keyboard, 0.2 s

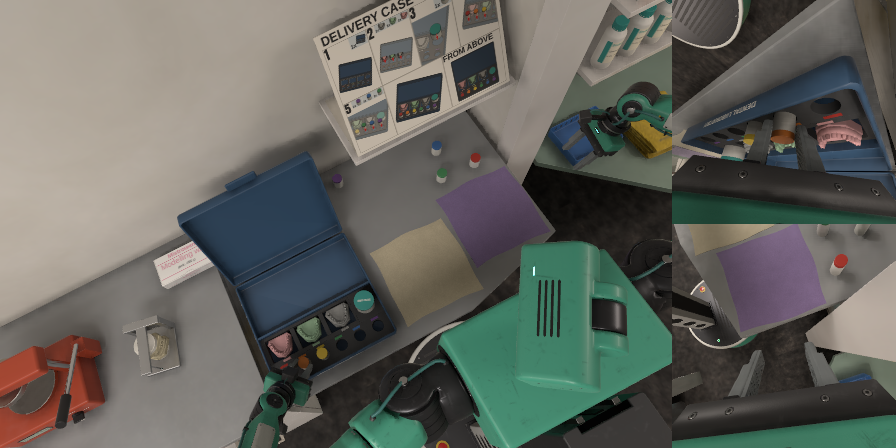R 463 1175 633, -41 91 -12, -27 0 96, 52. L -273 1314 126, 20 80 56, -94 0 33, 29. Base. Camera 1365, -13 92 37, 99 14 0

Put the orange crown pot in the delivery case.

L> f4 s1 x5
